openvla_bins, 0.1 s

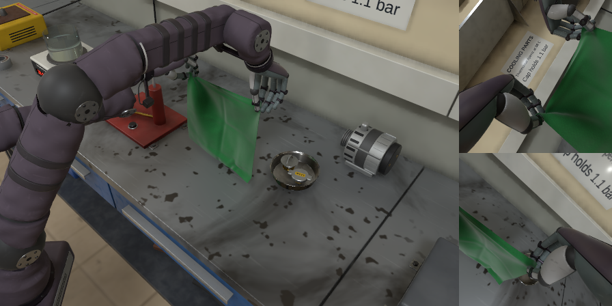R 77 -121 988, -7 79 61, 60 -46 66, 0, tips 16 36 140, 21 48 142, 4 43 141, -13 43 136, -28 45 121. L -108 -229 1102, 42 6 91, -74 61 30, 0, tips 14 -34 140, 21 -45 142, 4 -45 141, -13 -43 136, -27 -44 121. Camera 856, 0 -73 -68

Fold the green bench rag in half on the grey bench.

122 123 119 128 130 125 0 128 128 128 128 128 128 128 128 128 128 128 128 128 128 128 124 130 124 124 131 132 1 128 128 128 128 128 128 128 128 128 128 128 128 128 128 128
